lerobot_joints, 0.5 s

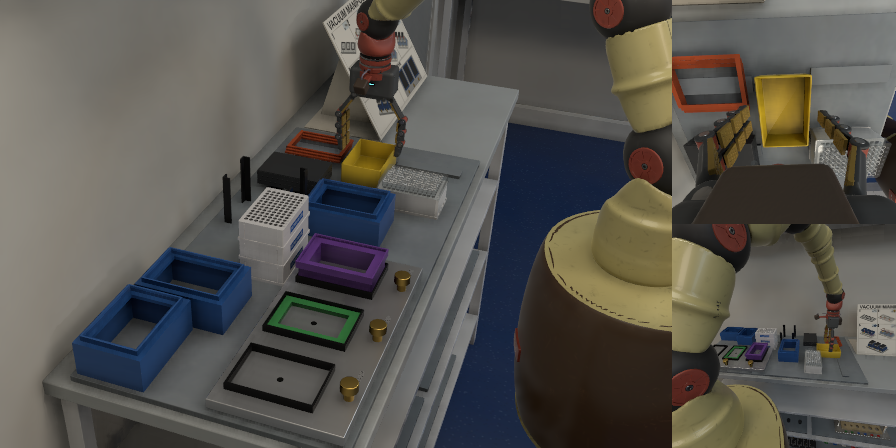R joints 47 31 27 77 0 46 57, 481 -476 935, 0 0 -100, -97 24 0, 106. Torso joints 262. Base. Camera 443 1133 1752, 5 -84 -53, -100 -8 3
{"j1.pos": 46.7, "j2.pos": 30.5, "j3.pos": 26.5, "j4.pos": 76.8, "j5.pos": 0.1, "j6.pos": 45.9, "j7.pos": 57.3, "grip.pos": 80, "t1.pos": 261.8, "forward.pos": 0.0, "left.pos": 0.0, "turn_left.pos": 0.0}

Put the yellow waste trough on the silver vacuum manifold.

{"j1.pos": 46.7, "j2.pos": 30.8, "j3.pos": 26.8, "j4.pos": 76.8, "j5.pos": 0.1, "j6.pos": 45.4, "j7.pos": 57.9, "grip.pos": 80, "t1.pos": 261.8, "forward.pos": 0.0, "left.pos": 0.1, "turn_left.pos": 0.0}
